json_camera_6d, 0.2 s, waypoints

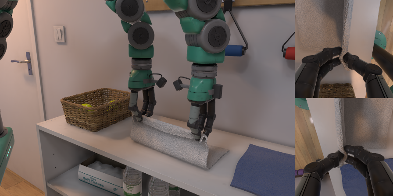R 132 91 582, -1 96 27, 63 -20 75, 0, tips 0 -7 146, 12 8 146, -12 7 146. L -19 57 701, -1 96 27, -63 20 -75, 0, tips 0 5 146, 12 -10 146, -12 -10 146. Camera 1200, 1 -96 -27
{"right": {"position": [0.132, 0.091, 0.582], "rotation": [-0.773, -0.176, 0.610, 0.635, -0.203, 0.745], "gripper": 0.000, "thumb": [0.000, -0.007, 0.146], "index": [0.012, 0.008, 0.146], "middle": [-0.012, 0.007, 0.146]}, "left": {"position": [-0.019, 0.057, 0.701], "rotation": [0.774, 0.183, -0.606, -0.633, 0.202, -0.747], "gripper": 0.000, "thumb": [0.000, 0.005, 0.146], "index": [0.012, -0.010, 0.146], "middle": [-0.012, -0.010, 0.146]}}

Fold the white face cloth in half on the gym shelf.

{"right": {"position": [0.133, 0.091, 0.581], "rotation": [-0.772, -0.176, 0.610, 0.635, -0.206, 0.745], "gripper": 0.000, "thumb": [0.000, 0.027, 0.123], "index": [0.012, -0.017, 0.132], "middle": [-0.012, -0.018, 0.132]}, "left": {"position": [-0.019, 0.056, 0.700], "rotation": [0.774, 0.180, -0.607, -0.633, 0.204, -0.746], "gripper": 0.000, "thumb": [0.000, -0.029, 0.121], "index": [0.012, 0.016, 0.132], "middle": [-0.012, 0.016, 0.132]}}
